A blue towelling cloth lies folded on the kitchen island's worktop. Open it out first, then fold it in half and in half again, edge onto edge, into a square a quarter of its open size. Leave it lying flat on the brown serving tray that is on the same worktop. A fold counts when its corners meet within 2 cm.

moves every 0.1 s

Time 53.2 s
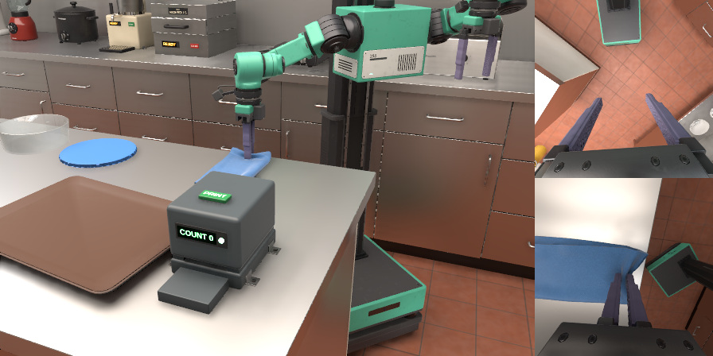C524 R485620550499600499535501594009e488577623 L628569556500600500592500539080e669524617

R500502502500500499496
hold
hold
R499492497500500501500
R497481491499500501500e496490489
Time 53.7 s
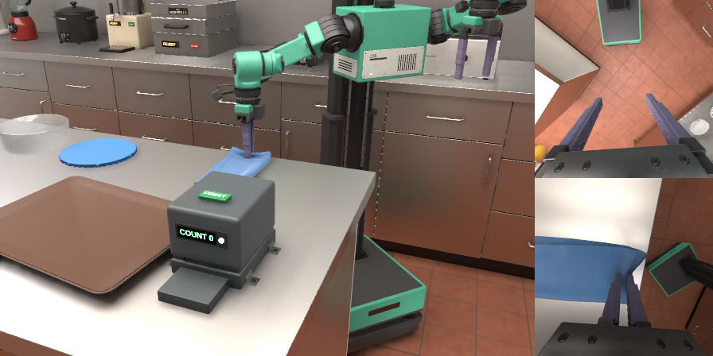C524 R485618550500600499535501594009e488577622 L627569556500600500592500539080e669524617

R495472482498500502500
R493467475497500502500
R492468470496500502500
R491473467496500502500
R489488464496500503500
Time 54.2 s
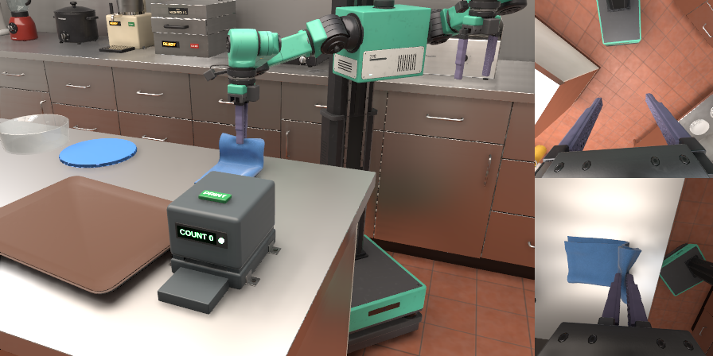C524 R481603535497600495535506593009e486566609 L627569556500600500592500539080e669524617

R487504463496500503500
R487517466495500503500
R489524470495500503500
R491523478496500502500
R494517487496500502521
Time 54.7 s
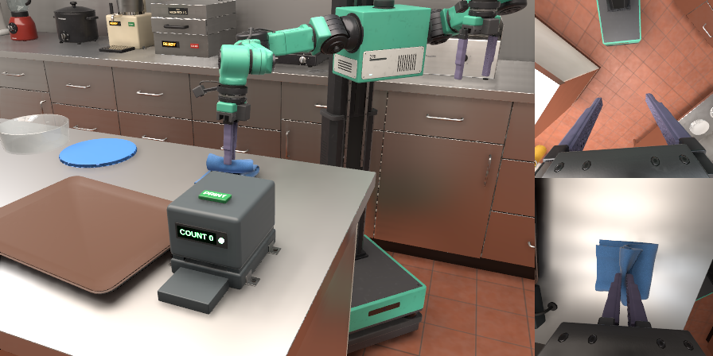C524 R474612517493599490535512593008e489555598 L627569556500600500592500539080e669524617

R497509494
hold
hold
R500499500
R497496492
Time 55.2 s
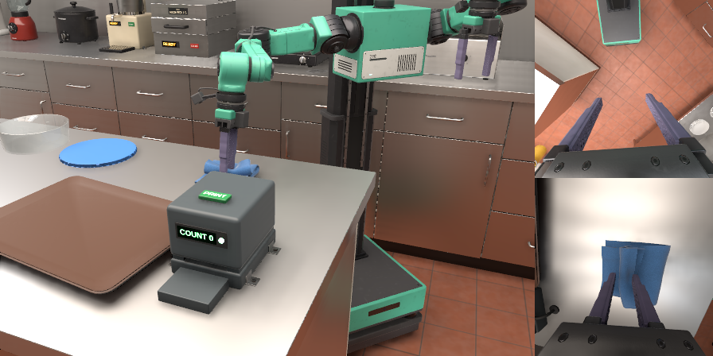C524 R473614515492599487535515593030e489554597 L627569556500600500592500539080e669524617

R495489485501500502511
R499471487504502513500
R505453496507504525500
R513446510510507535500
R519447521512508541500
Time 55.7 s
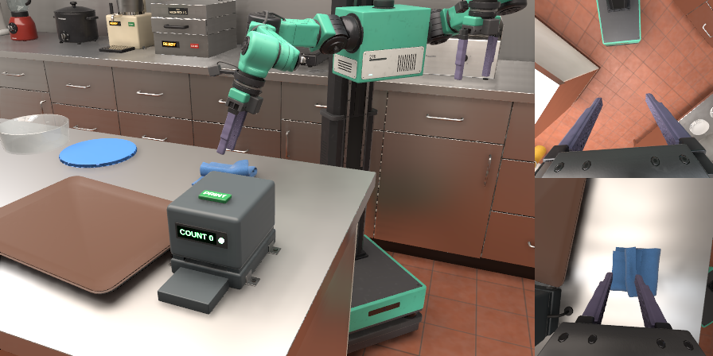C524 R474597511459591499535516592041e496542587 L627569556500600500592500539080e669524617

R521451528513508542500
R519457531513508540500e530470480
R513468528510507531500e527472486
R507478522506505520500e519481492
R503489513504503510500e512491495
